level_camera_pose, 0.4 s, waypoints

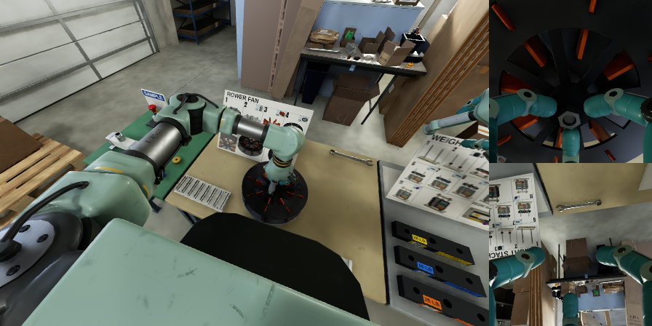R 457 236 274, 28 82 50, -50 -32 80, 60, tips 0 -38 146, 33 19 146, -33 19 146. L 117 555 319, 0 100 0, -45 0 -89, 30, tips 0 23 132, 20 -12 133, -19 -11 133. Base. Head 19 52. Camera 675, 0 79 61, 100 0 0
R614559319528582550450468580060t500500500i500500500m500500500 L529639330500600500455500411030t500500500i500500500m500500500 B500500500 E500500

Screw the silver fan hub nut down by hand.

R614559319528582550450468580061t500501500i500499500m501499500 L529639330500600500520500402015t500493500i492505500m507503500
